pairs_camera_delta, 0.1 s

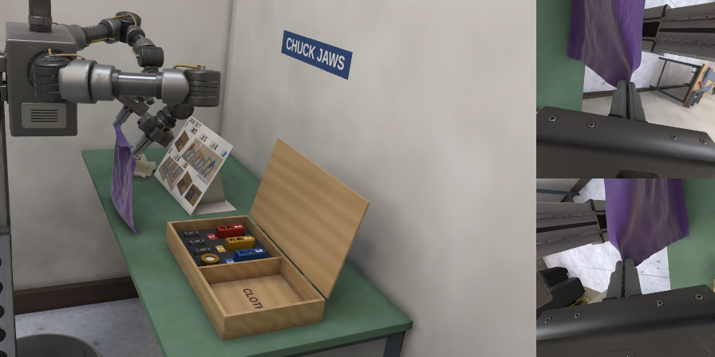R -421 -87 1744, -71 69 16, 64 53 55, 2. L -549 -198 1996, -56 82 -12, -65 -52 -55, 2. Base. Camera 880, 12 -93 -35

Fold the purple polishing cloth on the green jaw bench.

R: position x=-15 y=-18 z=-16 rotation rx=-2.3 ry=-2.2 rz=+4.3 grip=-2 | L: position x=-15 y=-18 z=-16 rotation rx=-2.3 ry=-2.0 rz=+4.4 grip=+2 | base forward=+0 left=+0 turn_left=+0.0
